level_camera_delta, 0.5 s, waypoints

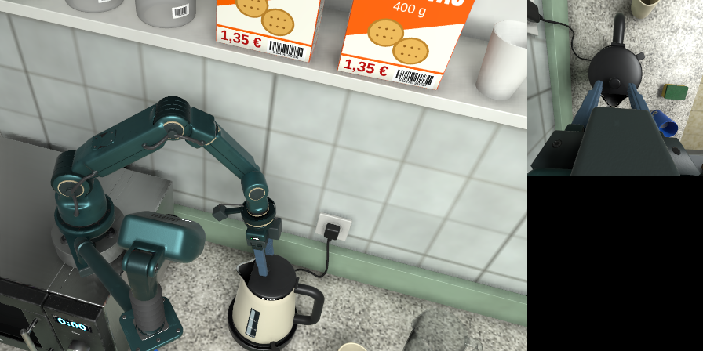R 85 907 604, 18 98 -5, -26 0 -97, 44. Camera 1177, 6 72 69, 100 -9 0

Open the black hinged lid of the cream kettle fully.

R504527499500500500489
